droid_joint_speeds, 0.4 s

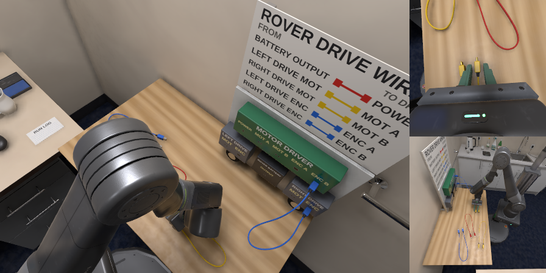R joints 85 48 99 46 51 -137, 170 -366 19, 55 16 -82, 28 -96 0, 26. Torso joints 452. Camera -67 -296 843, 45 -30 -84, -47 -88 6

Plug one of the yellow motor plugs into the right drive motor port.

[0.00, 0.00, 0.00, 0.00, 0.00, 0.00, 1.00, 0.000]
